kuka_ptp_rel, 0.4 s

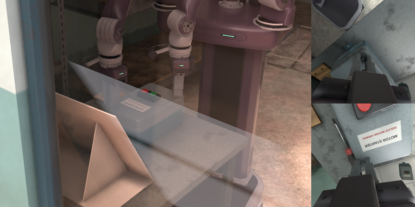R joints -5 45 26 66 0 43 -155, 542 -144 118, -1 0 -100, 33 94 0, 15. L joints -31 27 33 95 0 24 152, 381 -2 117, 0 0 -100, 85 52 0, 15. Torso joints 712. Base. Camera 1707 577 827, -79 -39 -46, -45 89 2

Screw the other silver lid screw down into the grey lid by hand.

R: PTP_REL {A1 -0.02, A2 -0.47, A3 0.36, A4 0.42, A5 -0.21, A6 -0.95, A7 0.10}
R: GRIP(0.0)
L: PTP_REL {A1 -0.04, A2 0.02, A3 -0.07, A4 -0.04, A5 -0.09, A6 0.27, A7 0.28}
L: GRIP(0.0)
